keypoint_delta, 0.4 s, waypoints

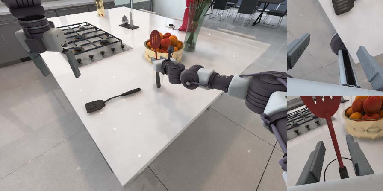R 73 357 671, -30 18 94, 95 0 31, 44. L -289 254 376, 0 100 0, 100 0 -7, 104. Head 4 44. Camera 533, 0 70 72, 100 0 0

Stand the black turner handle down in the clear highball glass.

R520490460452500485547500515 L500500500499500500499500500
